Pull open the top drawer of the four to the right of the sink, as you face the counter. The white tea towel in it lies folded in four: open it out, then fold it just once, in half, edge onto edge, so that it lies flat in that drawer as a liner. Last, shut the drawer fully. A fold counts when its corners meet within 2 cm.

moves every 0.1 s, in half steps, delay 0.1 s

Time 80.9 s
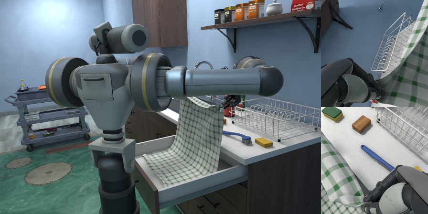C514 R569578524435576492555553564000t512530605i520539604m505539605r492536547l482535543e579532433 L528569616538588528408532522000t513459604i520462604m505457607r491464547l482465543e431524563

R501548498523474499500 L499550497517500497500
R501546498521476498500 L499548497516500499500
R498536499518480498500 L500538500513500499500
R500526500513486499500 L500526500508500498500
R500514500 L500512500
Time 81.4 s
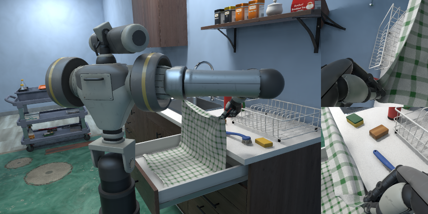C514 R569590524438578493538538584000t512530605i520539604m505539605r492536547l482535543e578534430 L528581616540582541409531527000t513459604i520462604m505457607r491464547l482465543e427532565

R500504500503498499500
L500500500
hold
hold
hold
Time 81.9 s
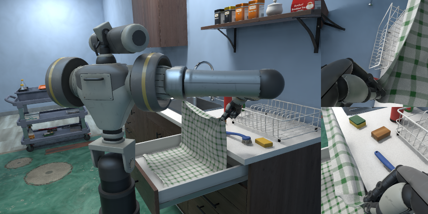C514 R569591524439579493538536585000t512530605i520539604m505539605r492536547l482535543e578534430 L528582616540582541409531527000t513459604i520462604m505457607r491464547l482465543e427532565

hold
hold
hold
hold
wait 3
R489482495494506501500 L488480497497500501500
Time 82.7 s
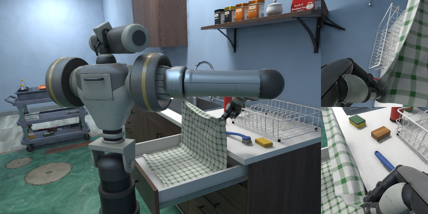C514 R569591524439579493538536585000t512530605i520539604m505539605r492536547l482535543e578534430 L528582616540582541409531527000t513459604i520462604m505457607r491464547l482465543e427532565

R476460489487514501500 L477460491492500502500
R465440483482520502500 L465440488487500501500
R459428482479524502500 L458428483484500501500
R456424482477526501500 L455422484483500503500
R455422481476528503500 L455422481483500503500
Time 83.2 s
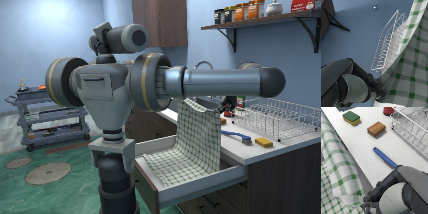C514 R561577521436577493550549571000t512530605i520539604m505539605r492536547l482535543e577531427 L520568613539586533408532524000t513459604i520462604m506457607r491464547l482465543e417517566

R451420479477526501500 L451420479482500502500
R448420477480524501500 L449420479482502502500
R445422477486520500500 L446420480484504501500
R444424476489514498500 L444424479486506503500
R440426474495510494500 L442428475488508504500
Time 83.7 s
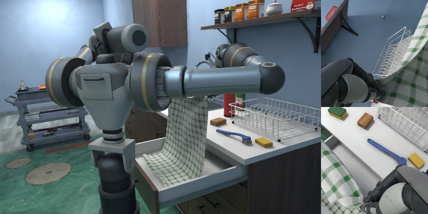C514 R547555514435576494564559549000t512530605i520539604m505539605r492536547l482535543e578529431 L506546607537591518408534520000t513459604i520462604m506457607r491464547l482465543e403502563

R439428473500506493500 L440430474489510502500
R437430471502504494500 L438430474489510502500
R434430472503502492500 L437430476491510503500
R436430473503502492500 L438430474491510503500
R436432473503502492500e499450540 L438432474491510503500e464468475
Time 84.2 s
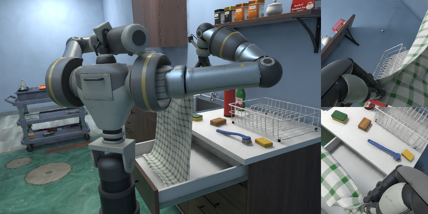C514 R529535507441580498571553546000t512530605i520539604m505539605r492536547l482535543e579524440 L488527599536593506409533525000t513459604i520462604m506457607r491464547l482465543e390494557

R436432473503502492500 L438432474491510503500e465474476
R434428469503502492500 L438430474491510503500e466482479
R437434471503500492500 L438436474492510502500e468484480
R442444475502500494500 L441446476492508502500
R445452477501502496500 L447454478492506502500
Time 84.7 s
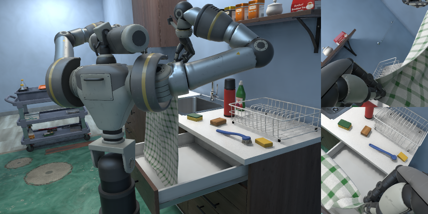C514 R512517499447585502576546546000t512530605i520539604m505538605r492536547l482535543e576507454 L471509592534594495411534530000t513459604i520462604m506457608r491464547l482465543e380489551

R448460477502502497500e476440527 L451460479493506503500
R451466479502500497500e474440509 L453466480496504502500
R456472479e473446504 L456470479497504501500
R458474481501500498500e472450505 L456474482497504501500
R458474483501502498500e470448501 L460474484496504502500
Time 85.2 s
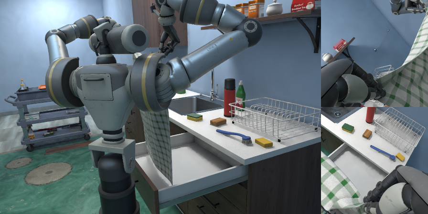C514 R499507493450587504578543546000t512530605i520539604m505538605r492536547l482535543e569491458 L458499586533594489412534532000t513459604i520462604m506457608r491464547l482465543e372487547

R461476483501502498500e471454504 L463476484496504502500
R467478485501500498500e473462504 L467480485497502501500
R481488492e485480504 L480488491
hold
R502500501 L502500501499502502500
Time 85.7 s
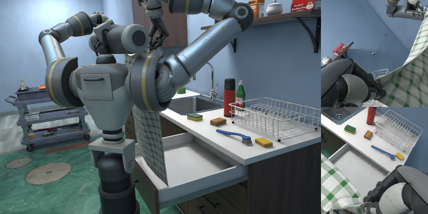C514 R490502490452587505579541546000t512530605i520539604m505538605r492536547l482535543e564483459 L449494582532594487412535533000t513459604i520462604m506456608r491464547l482465543e368487544

hold
hold
hold
hold
hold
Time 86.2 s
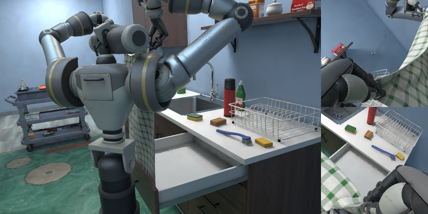C514 R490502490451587505579541546000t512530605i520539604m505538605r492536547l482535543e564483459 L450494582531594486412534534000t513458604i520462604m506457608r491464547l482465543e369487545

hold
hold
R506514502 L508514503
R514530507 L515530506
R522536510 L522536510
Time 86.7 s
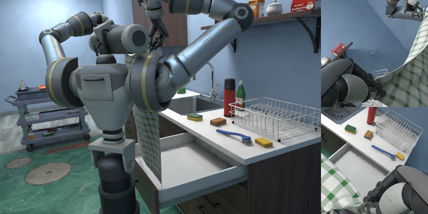C514 R491504490451587505579541546000t512530605i520539604m505538605r492536547l482535543e566486458 L451496583531594486412534534000t513458604i520462604m506456608r491464547l482465543e369488545

R526532511 L525534513
R533530513 L531530514501498498500
R537528516 L537528516
R545526519 L545526519503498499500
R550526522499500502500 L550526522503496499500
